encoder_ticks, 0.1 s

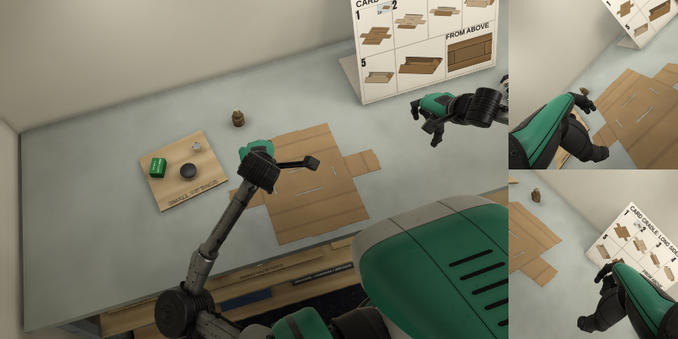R joints 44 89 -26 132 70 -72 48, 442 -297 136, -1 1 -100, 100 -3 -1, 46, tips 15 2 124, 15 83 117, 6 44 74, -10 40 66, -21 39 60. L joints 64 38 -39 122 51 -100 38, 485 103 166, 0 1 -100, -95 31 0, 72, tips 15 -3 124, 24 -88 125, 6 -91 125, -10 -40 66, -21 -39 60. Torso joints 230. Base. Camera -3 251 1082, 48 -12 -87, -39 -91 -10
2543,3058,1751,3555,2842,1231,2591,46,15,2,124,15,83,117,6,44,74,-10,40,66,-21,39,60,2776,2475,1606,3433,2626,909,2482,72,15,-3,124,24,-88,125,6,-91,125,-10,-40,66,-21,-39,60,230,0,0,2048

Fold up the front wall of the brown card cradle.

2622,2832,1682,3503,2697,1077,2606,33,15,13,111,16,73,108,6,44,74,-10,40,67,-21,39,60,2739,2507,1632,3418,2711,996,2326,66,15,-7,124,24,-86,126,6,-88,125,-10,-41,67,-21,-39,60,230,0,0,2048
